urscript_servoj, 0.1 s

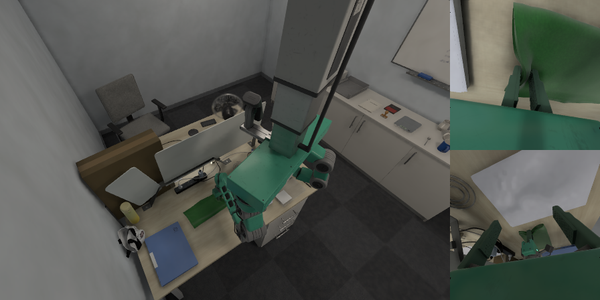R joints -14 -68 47 122 50 -110 -17, 225 -120 889, 11 28 -95, -93 38 0, 104. L joints -27 -22 26 89 34 -117 53, 334 91 751, 2 10 -100, 22 97 10, 17. Torso joints 329. Base. Camera -231 664 2219, 44 -49 -75, -76 -66 -1
servoj([-0.2383, -1.1801, 0.8125, 2.1296, 0.8739, -1.9248, -0.2985]) # right
rq_move(0) # right
servoj([-0.4720, -0.3754, 0.4555, 1.5615, 0.5921, -2.0497, 0.9273]) # left
rq_move(213) # left
set_torso([0.329])
set_base([0.000, 0.000, 0.0000])

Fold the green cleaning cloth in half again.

servoj([-0.2381, -1.1807, 0.8128, 2.1303, 0.8741, -1.9257, -0.2981]) # right
servoj([-0.4620, -0.3761, 0.4487, 1.5599, 0.5839, -2.0347, 0.9100]) # left
rq_move(235) # left
set_base([0.000, 0.000, 0.0001])
